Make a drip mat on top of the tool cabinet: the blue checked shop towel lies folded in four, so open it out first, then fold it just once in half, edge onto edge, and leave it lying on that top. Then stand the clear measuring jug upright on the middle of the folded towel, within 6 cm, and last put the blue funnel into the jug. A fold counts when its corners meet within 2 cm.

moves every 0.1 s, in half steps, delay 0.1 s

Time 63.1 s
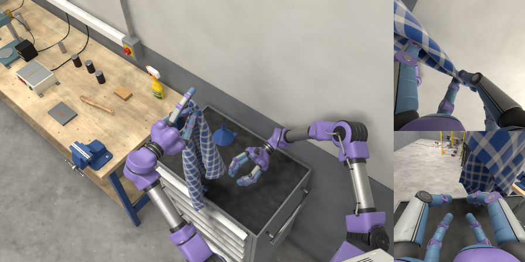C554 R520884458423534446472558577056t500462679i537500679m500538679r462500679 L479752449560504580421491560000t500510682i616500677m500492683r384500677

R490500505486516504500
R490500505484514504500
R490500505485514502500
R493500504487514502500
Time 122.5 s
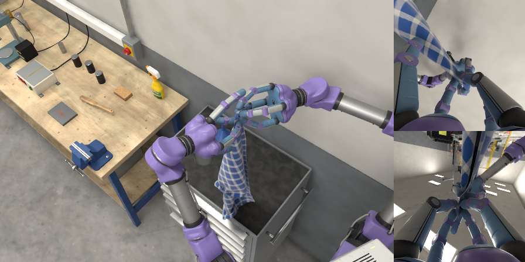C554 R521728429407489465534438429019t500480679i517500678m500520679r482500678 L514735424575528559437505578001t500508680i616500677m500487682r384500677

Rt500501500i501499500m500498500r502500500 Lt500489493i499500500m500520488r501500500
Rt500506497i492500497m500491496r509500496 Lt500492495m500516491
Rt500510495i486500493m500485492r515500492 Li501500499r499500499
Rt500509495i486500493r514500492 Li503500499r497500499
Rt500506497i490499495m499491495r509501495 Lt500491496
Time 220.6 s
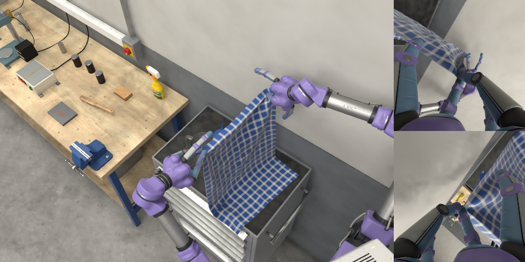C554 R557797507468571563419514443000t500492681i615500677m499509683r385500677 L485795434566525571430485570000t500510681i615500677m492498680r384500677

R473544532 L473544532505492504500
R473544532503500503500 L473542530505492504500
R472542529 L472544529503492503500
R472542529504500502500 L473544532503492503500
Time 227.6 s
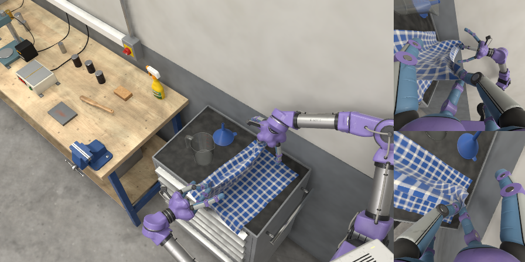C554 R555858490489595530590497543000t500492681i615500677m501508683r385500677 L486856428578509562468421552000t500510681i615500677m492498680r384500677

hold
R500500500501500498500 L501502498
R505508498500498496500 L504510495504504502500
R513520495497498492500 L509520489509508504500
R521532492497498488500 L516532485514512504500
R525538489498498484500 L520540480517514506500
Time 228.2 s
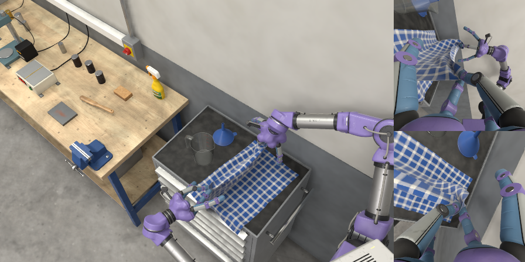C554 R556859489491595529590494544000t500492681i615500677m501508683r385500677 L487858427579509561470419550000t500510681i615500677m492498680r384500677

R527540488497498481500 L521544479519516506500
R530542487497498481500 L521544477522516505500
R528544486497498483500 L521544477522516505500
R528544486497496483500 L522546475523514504500
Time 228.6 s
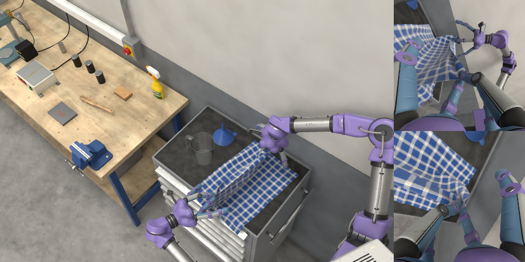C554 R562868487503596527588484546000t500492681i615500677m501508683r385500677 L491866423585504553479411541000t500510681i615500677m492498680r384500677

R528544486497496483500 L521546477521514503500
R528542486497496483500 L521546477520514500500
R526538486498496486500 L519540478518512499500
R524534487498496486500 L518536480516508498500
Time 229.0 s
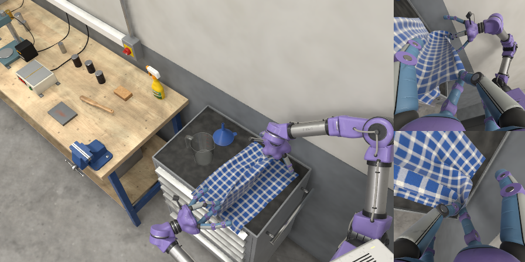C554 R569877484513596525584476549000t500492681i615500677m502508683r385500677 L496876417590498545484405528000t500510681i615500677m492498680r384500677

R522532486497496488500 L517532481514508498500
R518530489497496488500 L515532482514508498500
R521532488496496489500 L515534482512506497500
R519530487498496490500 L515532481512506497500
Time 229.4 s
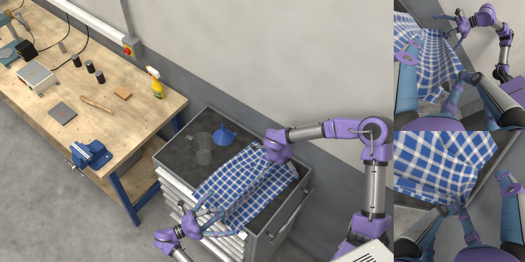C554 R573884481521595523580469552000t500492681i615500677m502507682r385500677 L500883413592491539483403518000t500510681i615500677m493498680r384500677

R522530486498496490500 L515532481511506494500
R519530487496496489500 L515532481511506494500
R519532487496496489500 L515532481511504494500
R521532488498496490500 L515532481510504493500
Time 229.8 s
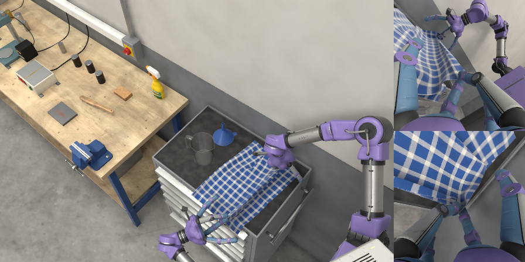C554 R578891478527594522576465555000t500491681i615500677m502507682r385500677 L504890409593485534480402510000t500510681i615500677m493498680r384500677

R521530488497494492500 L514532480510504493500
R521530488497494492500 L514532480510502493500
R518528489497494492500 L513530482508502493500
R518526490497496492500 L510526483508502493500
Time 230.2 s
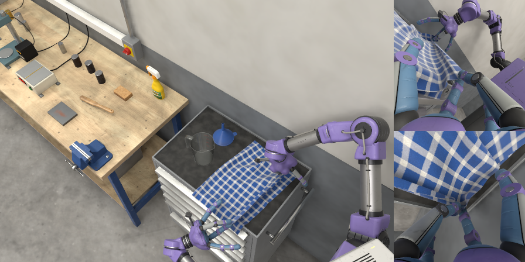C554 R582897475532593520572462558000t500491681i615500677m502506682r385500677 L508896406592478531476403503000t500510681i615500677m493498680r384500677

R511516496 L503514488
hold
hold
hold
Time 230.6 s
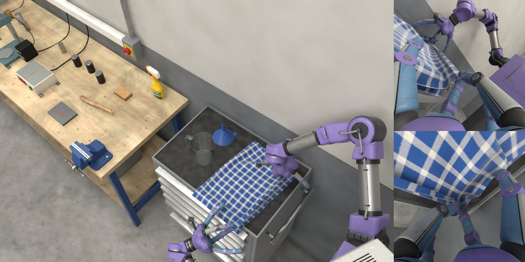C554 R584900473535592519570461560000t500491681i615500677m502506682r385500677 L510900404592473530472404499000t500510681i615500677m493498680r384500677

hold
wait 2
R496490509502500501500 L492488507496500500500
R488480512503500503500 L488478517492502503500
R484472517506500505500 L486472522491502505500
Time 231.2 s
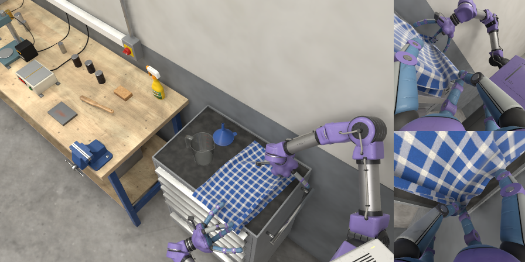C554 R583899473534592520570461560000t500491681i615500677m502506682r385500677 L510899405592474530472404501000t500510681i615500677m493498680r384500677

R480470520506498505500 L485470524490500507500
R478466525507498508500 L479466528488498508500
R473462530508498510500 L473460532485498509500
R469456534508498512500 L466454535481496509500
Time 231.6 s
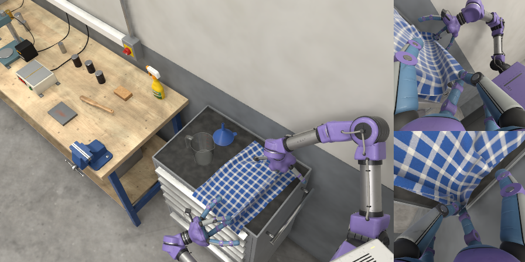C554 R579893478529593524572462559000t500491681i615500677m502506682r385500677 L506892410593481531477403509000t500510681i615500677m493498680r384500677

R467452540509498515500 L462450540481492509500
R464450541510498516500 L460450541479490508500
R465450539510498516500 L462448540479490508500
R464450541510498516500 L462448540477488507500
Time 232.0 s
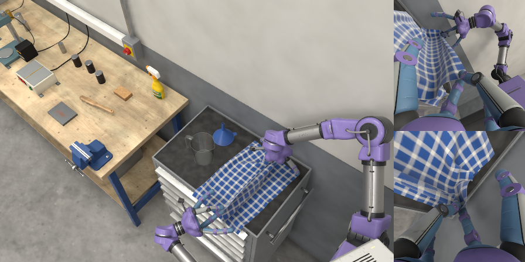C554 R572883486520593530574466557000t500491681i615500677m502507682r385500677 L499883418592491537482404522000t500510681i615500677m493498680r384500677

R466450542510496518500 L462448540478486505500
R467450540510496518500 L462448540479484504500
R467450540510498518500 L462448540479482502500
R465450539510496516500 L462448540478482501500
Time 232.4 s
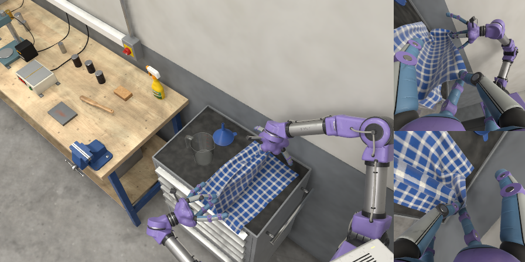C554 R564873494508593537577471557000t500491681i615500677m502507682r385500677 L491873427589500546482408535000t500510681i615500677m492498680r384500677

R465450539510496518500 L462446540478482499500
R465448539511496518500 L462446540479480497500
R466446542513496519500 L464444541479478497500
R466446542511498518500 L464442541482478496500
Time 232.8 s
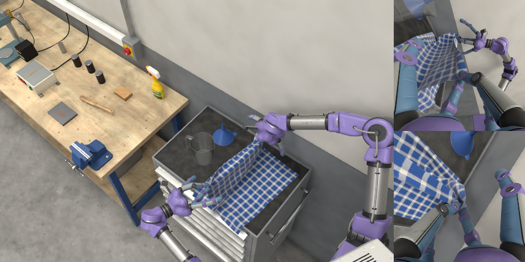C554 R556862502496590544579476557000t500491681i615500677m502507682r385500677 L484862435582507556476414546000t500510681i615500677m492498680r384500677

R467448540511498518500 L464442541482478496500
R465448539514496517500 L462444540483476494500
R465448539514496517500 L465442539485476495500
R465446539511496518500 L465442539487476494500
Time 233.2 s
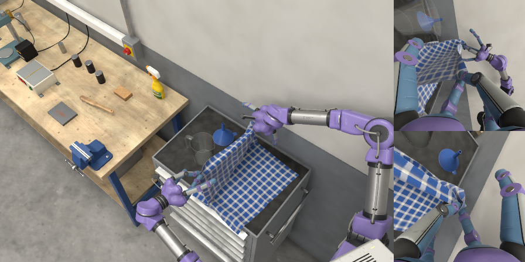C554 R548851511484585551580481556000t500491681i615500677m501507682r385500677 L476851444574513567466421552000t500509681i615500677m491498680r384500677

R467446540512496517500 L464442541487476494500
R467448540514496517500 L467442540489476495500
R467452540515496516500 L467444540493476497500
R467464538514496513500 L467456538494476499500
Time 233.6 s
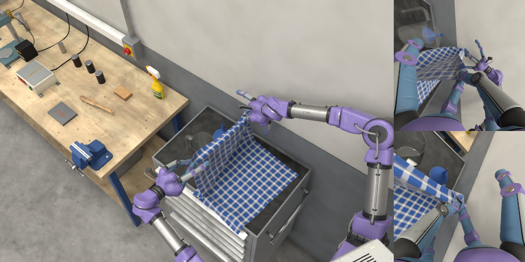C554 R541840519473577558581486557000t500491681i615500677m501507682r385500677 L469839452563516576456427552000t500509681i615500677m491498680r384500677

R469480534511496509500 L468472536493476501500
R473498530508494506500 L473494532494478499500
R480514526506494505500 L477510527493482497500
R490524513500498504500 L486522516492488490500
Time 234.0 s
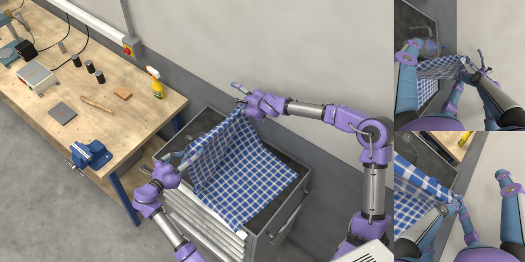C554 R534836526467572562580486559000t500491681i615500677m501507682r385500677 L463836459552520583448430549000t500508681i615500677m491497680r384500677

R498526504496500505500 L496522505491494487500
R503516499 L501516498
L500504500497498497500
hold
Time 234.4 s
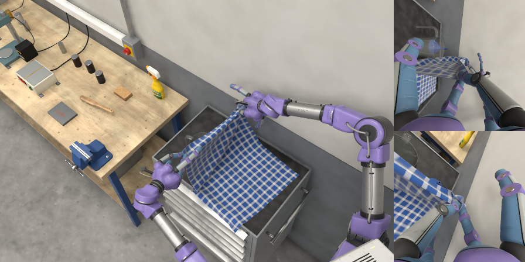C554 R534841527465572560580489559000t500491681i615500677m501507682r385500677 L462840460550521584442436550000t500508680i615500677m491497680r384500677

L498498499
hold
hold
hold
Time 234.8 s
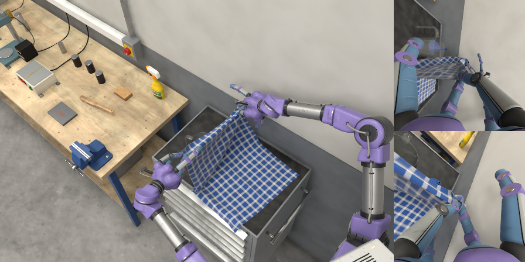C554 R534840527465572560580489559000t500491681i615500677m501507682r385500677 L462840460549521584441437550000t500508680i615500677m491497680r384500677

hold
hold
hold
hold
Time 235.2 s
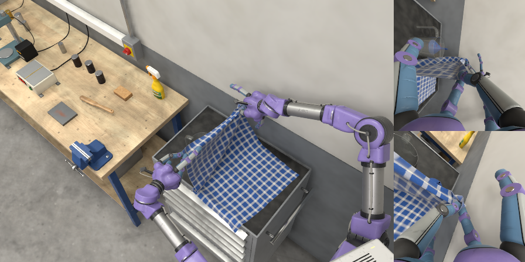C554 R534840527465572560580489559000t500491681i615500677m501507682r385500677 L462840460549521584441437550000t500508680i615500677m491497680r384500677

hold
hold
hold
hold
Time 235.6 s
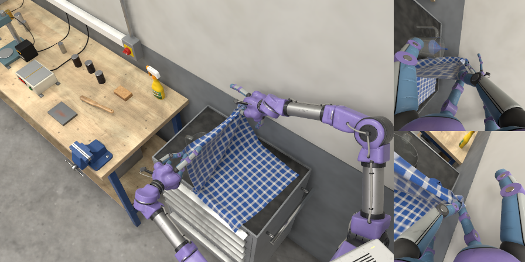C554 R534840527465572560580489559000t500491681i615500677m501507682r385500677 L462840460549521584441437550000t500508680i615500677m491497680r384500677

hold
hold
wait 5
R510516487497502497500 L510516487504508502500
R522532475493504492500 L520530474507514503500
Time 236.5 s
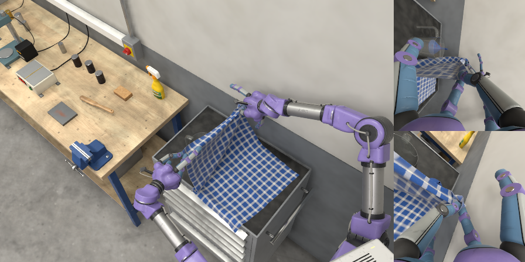C554 R534841527465572560580489559000t500491681i615500677m501507682r385500677 L462840460550521584442436550000t500508680i615500677m491497680r384500677

R527540468490504489500 L526542466508518506500
R530542467488502488500 L527542464510520507500
R531544466488502488500 L528542462513520506500
R531544466489504486500 L530542463513518506500
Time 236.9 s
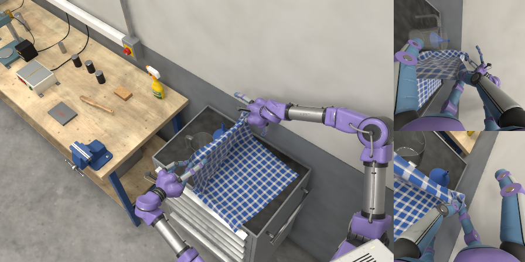C554 R540850520472578555580487558000t500491681i615500677m501507682r385500677 L468848453559518578451430553000t500508681i615500677m491497680r384500677

R528544467489504486500 L532544464513518506500
R528544467487504485500 L530544463513518506500
R531542466488504483500 L529546465513518506500
R531542466490504484500 L529546465513516506500
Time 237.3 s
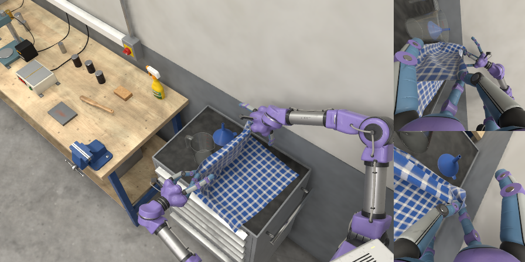C554 R547859513482585549580484558000t500491681i615500677m501507682r385500677 L475857445568514572461423551000t500509681i615500677m491498680r384500677

R531542466490502484500 L529546465514516504500
R531544466490502484500 L529544465514514504500
R531544466490504484500 L529544465515514507500
R531542466490504484500 L529544465515514507500
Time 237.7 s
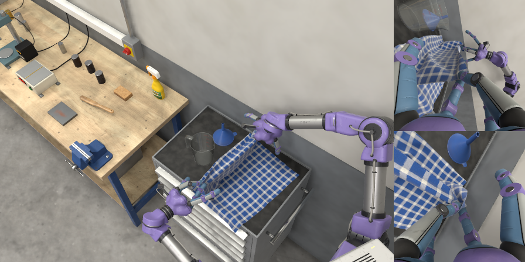C554 R554868505492590543579479557000t500491681i615500677m501507682r385500677 L481867438574510567469417547000t500509681i615500677m491498680r384500677

R528536471491502485500 L525538469513512506500
R521530477494500489500 L520532476509508504500
R512516488496500494500 L511516485505506502500
R504506495
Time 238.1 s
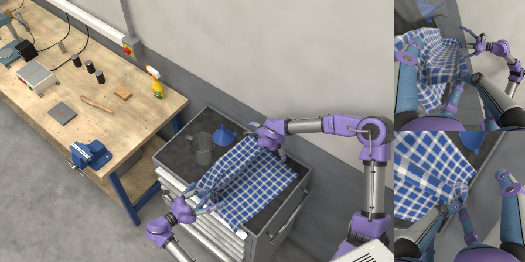C554 R559876499501592538578475558000t500491681i615500677m502507682r385500677 L486874432578507562475412541000t500509681i615500677m491498680r384500677

L498500499
L498502499500500500500
hold
hold
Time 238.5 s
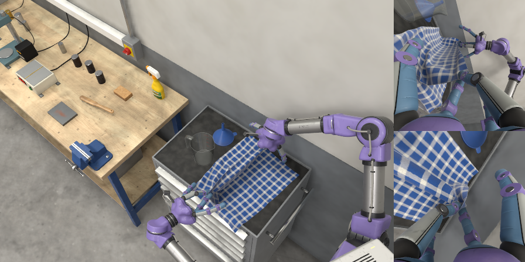C554 R559876499501593538578475558000t500491681i615500677m502507682r385500677 L486874432578507562476412541000t500509681i615500677m491498680r384500677

hold
R509510491497502497500 L509508491504506502500
R519520482494504493500 L517520481509510504500
R525528474493506490500 L522530475515514505500
R528532471494506489500 L524534471517518506500
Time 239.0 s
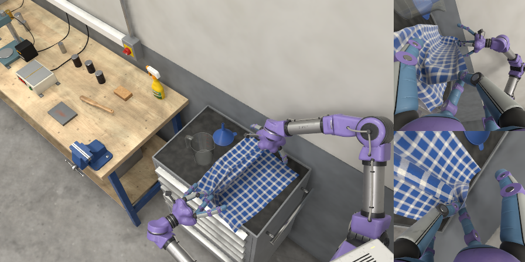C554 R561878497504593536578475557000t500491681i615500677m502507682r385500677 L488876430580506559478410539000t500509681i615500677m491498680r384500677

R529534469492506488500 L526534468519518506500
R529534469492506488500 L527534468520518505500
R529532469492504488500 L527534468521518503500
R527534468494504489500 L527536468519516502500
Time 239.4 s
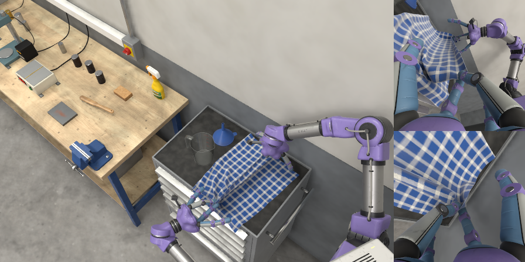C554 R568885491513594531578471555000t500491681i615500677m502507682r385500677 L494883423587502550486405528000t500509681i615500677m491498680r384500677

R527534468494502489500 L527534468520514500500
R527530468495502487500 L527532468521514498500
R526528472495500487500 L524530471519512497500
R525526474494500489500 L523528473517510497500
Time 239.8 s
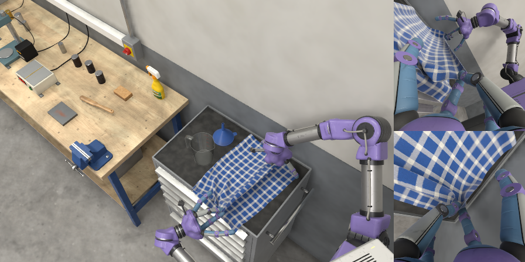C554 R574891484521594526577467555000t500491681i615500677m502507682r385500677 L500890417591495541488402515000t500509681i615500677m491498680r384500677

R525524474494500489500 L523526473515510496500
R524524476496498489500 L522526475515508496500
R522524475496498489500 L522526475514508493500
R524524476496498489500 L523526473514508493500
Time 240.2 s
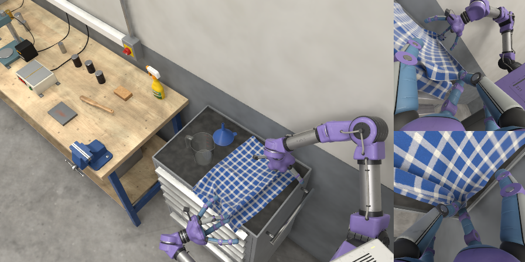C554 R579897478528593523574463557000t500491681i615500677m502507682r385500677 L505896411593489534486401504000t500509681i615500677m491498680r384500677

R521522477496498489500 L520522476514506493500
R521518479495498491500 L517520477512504492500
R512512488 L511512485
hold
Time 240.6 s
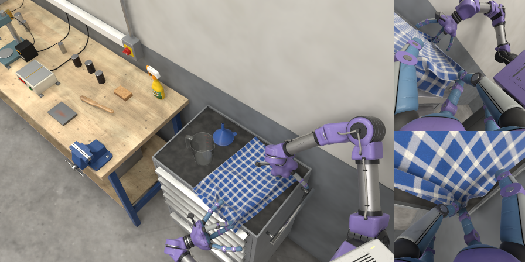C554 R584901473534592521570460559000t500491681i615500677m502506682r385500677 L510900406594481529481402496000t500509681i615500677m491498680r384500677

R502500501501500498500
hold
hold
hold
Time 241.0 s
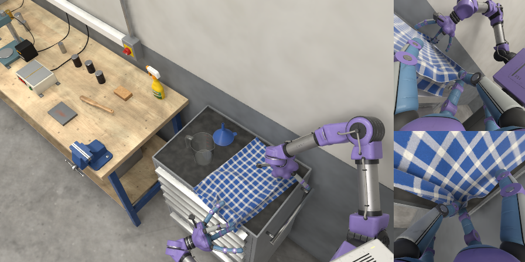C554 R585902472535591520570460559000t500491681i615500677m502506682r385500677 L510901405594480529480402495000t500509681i615500677m491498680r384500677

hold
R490486513503500503500 L486484511495500502500
R480470526505502509500 L475466526487498505500
R471458535508502512500 L466450537481496509500
R467452538509504513500 L462444540477494507500
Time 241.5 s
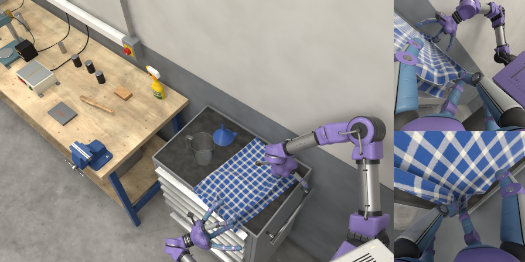C554 R582899474533592521571461558000t500491681i615500677m502506682r385500677 L508898408594482530482402499000t500509681i615500677m491498680r384500677

R467448540509502515500 L459440543477492507500
R466448542509500515500 L459442543478490505500
R467448540509500515500 L461438544476488505500
R465448539510500516500 L460438541475486502500
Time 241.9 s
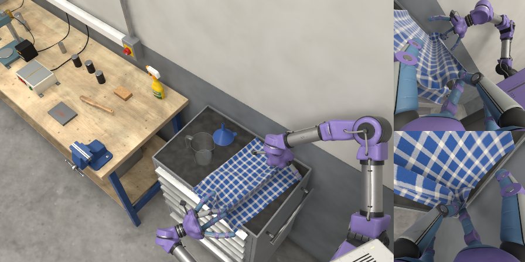C554 R575889482524593526576465555000t500491681i615500677m502507682r385500677 L501886417593492536486402514000t500509681i615500677m491498680r384500677

R466446537510498516500 L460438541476484500500
R467448538510496516500 L461440542476484500500
R465448539510494516500 L461438542477482498500
R465446539510494516500 L461438542475480497500
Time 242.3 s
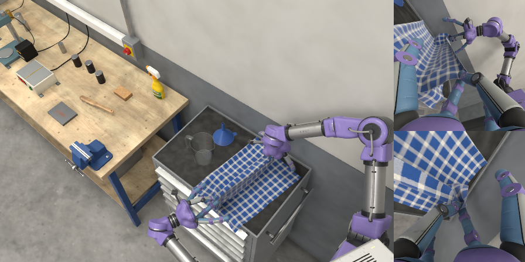C554 R568878490514593533579470553000t500491681i615500677m502507682r385500677 L493874426589500546485406530000t500509681i615500677m491498680r384500677

R467446538510494516500 L461438542476480496500
R467448538510494516500 L461438542477480496500
R467450538510494516500 L461438542480478495500
R467448538513496515500 L461438542480476495500
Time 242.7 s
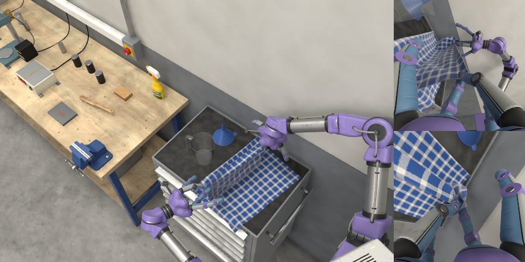C554 R560867498502592540580475555000t500491681i615500677m502507682r385500677 L485862435583507556478413544000t500508681i615500677m490498680r384500677

R467448538512496517500 L461438542481476494500
R466450537510494516500 L463438543481474494500
R467450538512494517500 L465438543481474494500
R467448538512496517500 L464436541484474493500
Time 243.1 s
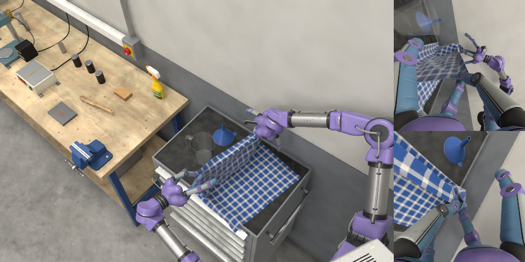C554 R554858505492588546580478555000t500491681i615500677m501507682r385500677 L477851442575512566468420551000t500508680i615500677m490498680r384500677

R467448538512496517500 L464438541484472493500
R467450538512496517500 L463438543485472493500
R468452536512496517500 L463436543488470492500
R469452534512496517500 L467440540489470491500
